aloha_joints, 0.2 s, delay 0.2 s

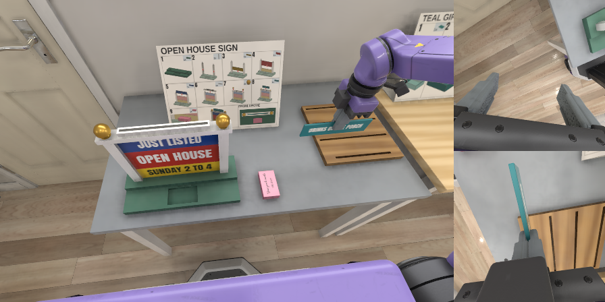R joints 156 46 11 105 106 77 89, 479 -364 937, 0 0 -100, 100 1 0, 5. L joints 123 70 83 72 -17 -159 -146, 476 529 1102, 0 0 -100, -60 -80 0, 94. Torso joints 679. Base. Head -6 56. Camera 121 -7 1383, 56 -6 -83, -10 -99 0
[2.145, 1.226, 1.455, 1.255, -0.305, -2.771, -2.549, 1.00, 2.728, 0.799, 0.195, 1.833, 1.842, 1.336, 1.545, 0.05, 0.679, 0.000, 0.000, 0.000, -0.103, 0.977]

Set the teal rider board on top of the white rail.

[2.145, 1.227, 1.455, 1.255, -0.305, -2.771, -2.549, 1.00, 2.683, 0.616, 0.428, 1.821, 1.962, 1.414, 1.687, 0.00, 0.679, 0.000, 0.000, 0.000, -0.103, 0.977]
